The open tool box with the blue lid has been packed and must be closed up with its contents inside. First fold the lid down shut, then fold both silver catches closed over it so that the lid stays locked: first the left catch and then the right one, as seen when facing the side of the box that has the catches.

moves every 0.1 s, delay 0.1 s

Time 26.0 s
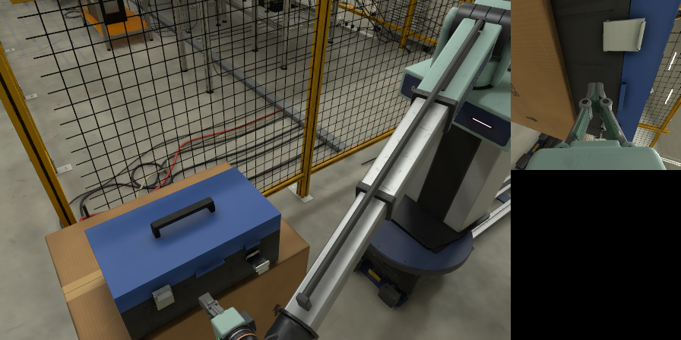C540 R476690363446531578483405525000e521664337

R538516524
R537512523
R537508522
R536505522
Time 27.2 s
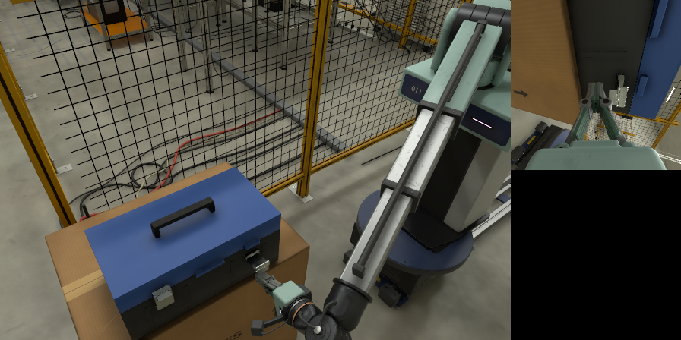C540 R505696382446531578483405526000e549669357

hold
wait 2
R500498500
R500495500
R500493500
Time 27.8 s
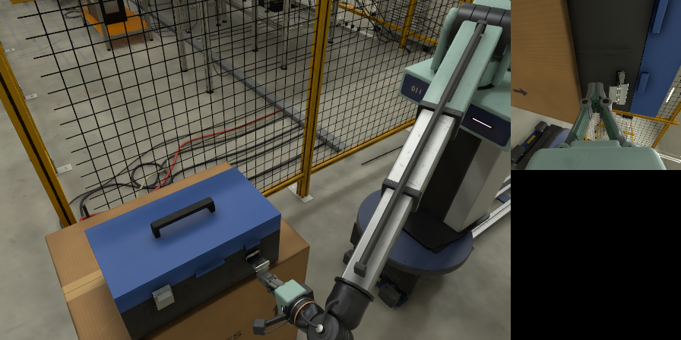C540 R506696383446531578483405526000e549669357

R500492500
R501492499
R501492499
R501492498
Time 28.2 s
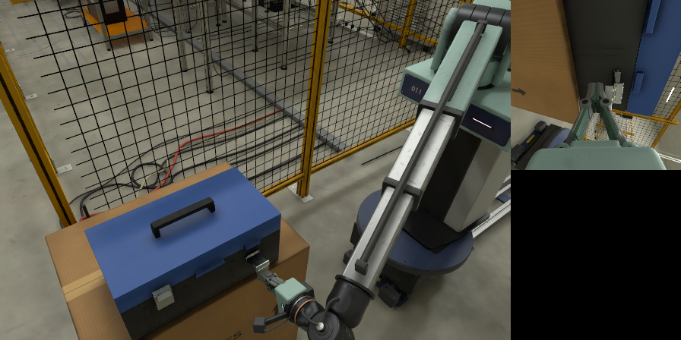C540 R506694383446531578483405526000e550667357

R501492498
R501492498
R500492499
R500491500
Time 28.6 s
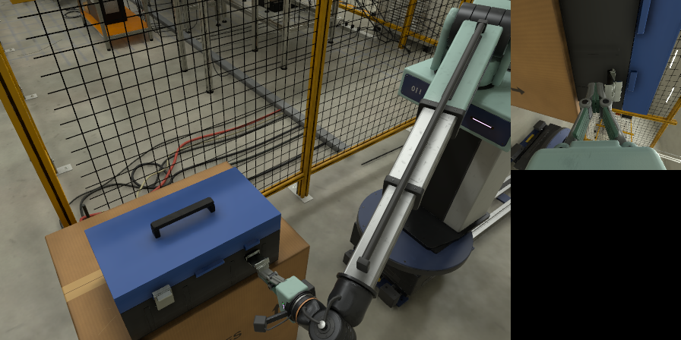C540 R506691382446531578483405526000e550664357

R500491500
R500491501
R499492501
R499492502
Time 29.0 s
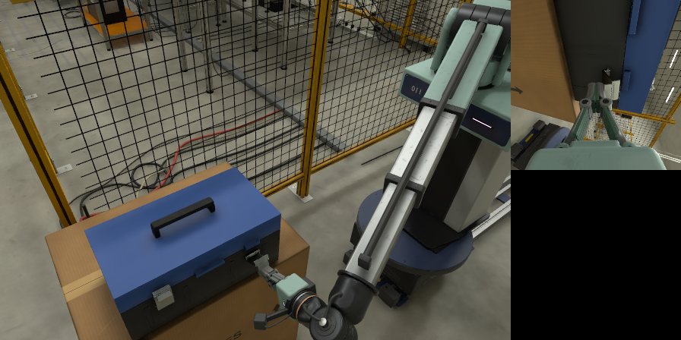C540 R506689382446531578483405526000e550662357

R498492502
R498492503
R498492503
R498493503
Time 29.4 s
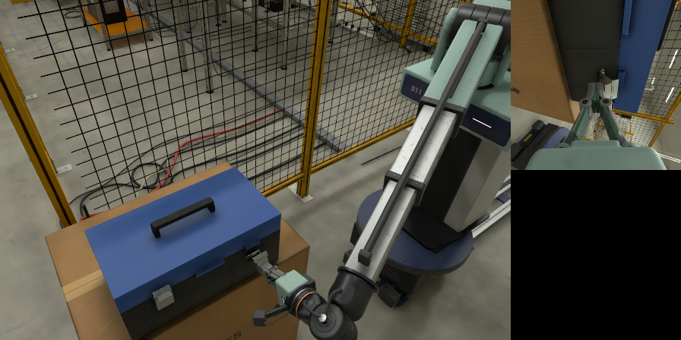C540 R506687383446531578483405526000e550660357

R497493503
R497493504
R497493504
R497494504
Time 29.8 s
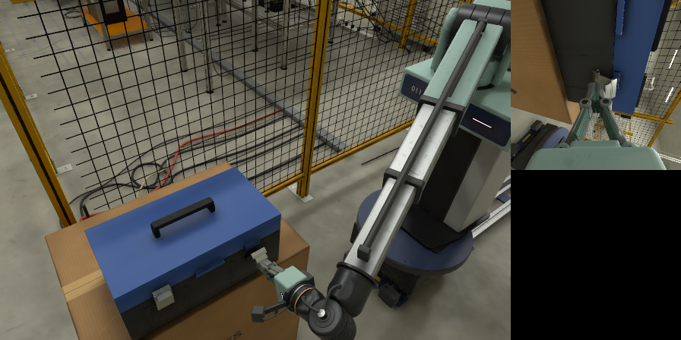C540 R505684384446531578483405526000e549658358

R497494504
R497495504
R497495504
R496496505
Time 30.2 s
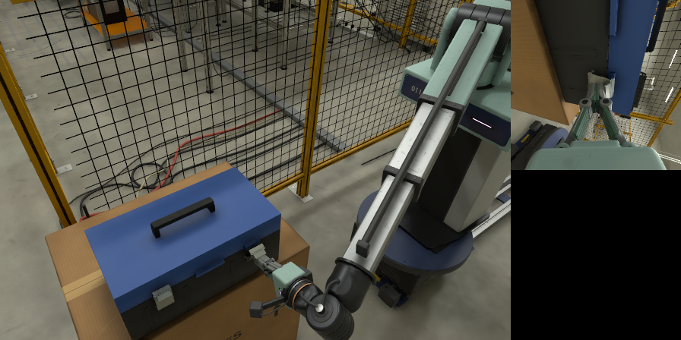C540 R504683385446531578483405526000e548656359

R496496505
R496496505
R496496505
R497497504
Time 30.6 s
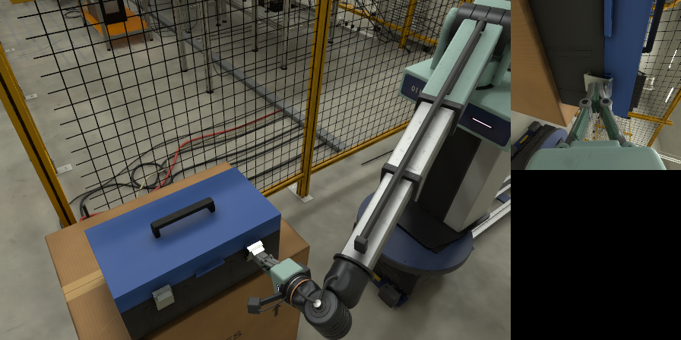C540 R503681386446531578483405526000e547655361

R497497504
hold
R498498502
R498499502
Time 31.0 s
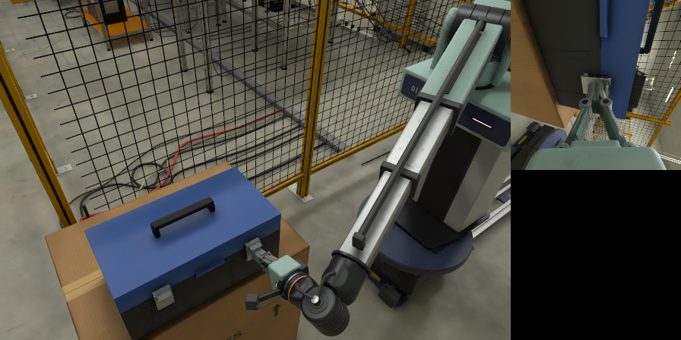C540 R502680387446531578483405526000e547654362

hold
R498499502
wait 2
R503499495
R508499488
R512499481
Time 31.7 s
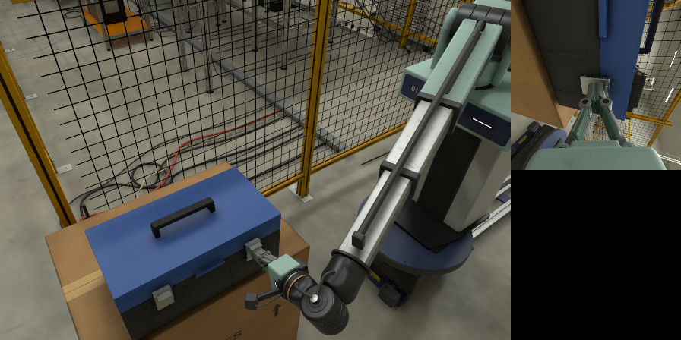C540 R502680387446531578482405526000e547654362

R513500478
R510500483
hold
hold
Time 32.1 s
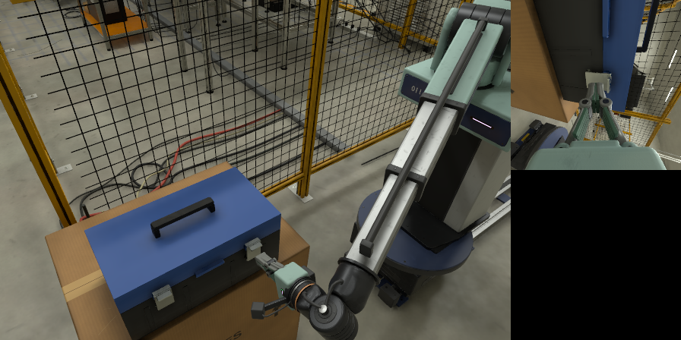C540 R506680382446531578483405526000e550654357

hold
hold
R503496496499500500540
R506493491498500499540
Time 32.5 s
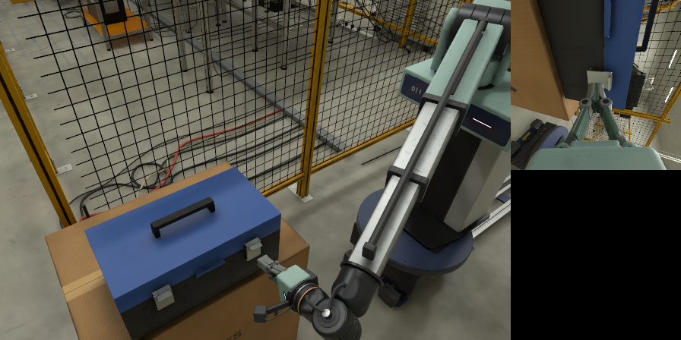C540 R506680381446531578483405526000e550654356

R513486484497500498540
R519480478495500497540
R524475473494500496540
R527472470493500495540
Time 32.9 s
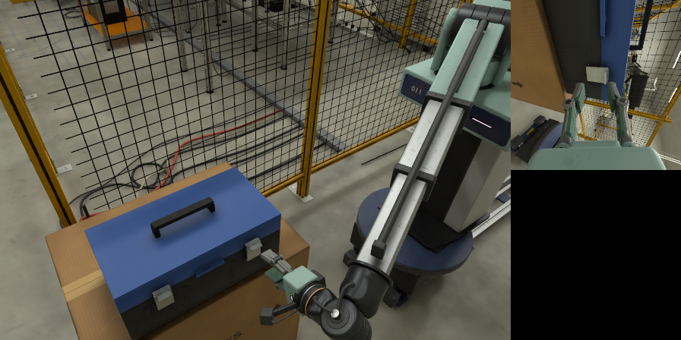C540 R510675376447535577481406529044e553650353

R527471468493500495540
R526472469493500495525
R522477474494500496500
R516483481496500497500
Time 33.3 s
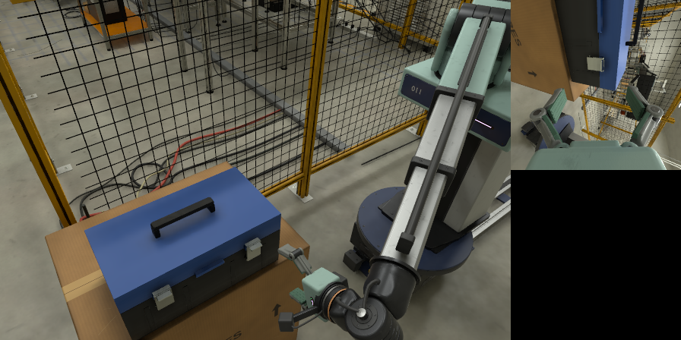C540 R519667366449543574476410536096e559638346

R510490488
R505495494499500499500
hold
hold
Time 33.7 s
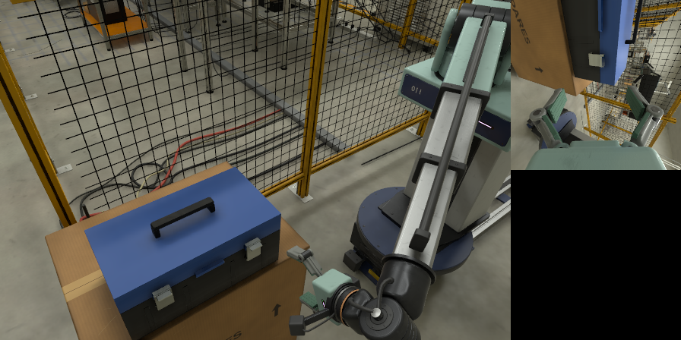C540 R522663363450546573474411538096e562632343

hold
hold
hold
hold
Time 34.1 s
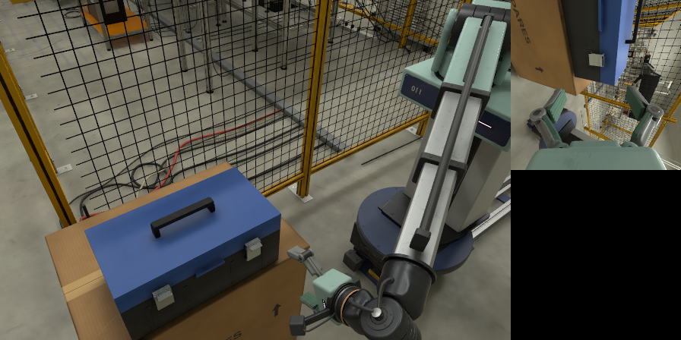C540 R522663363450547573474411538096e562632343

hold
hold
hold
hold
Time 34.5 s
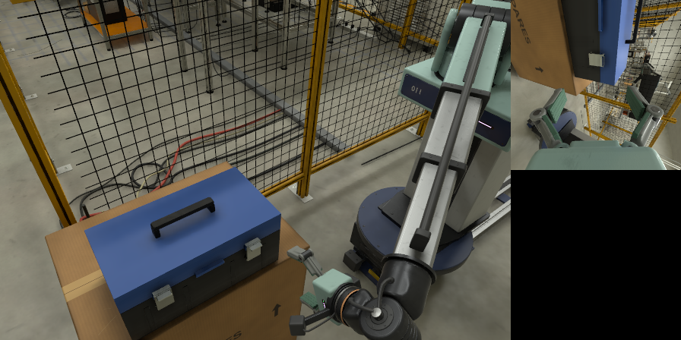C540 R522663363450547573474411538096e562632343

done
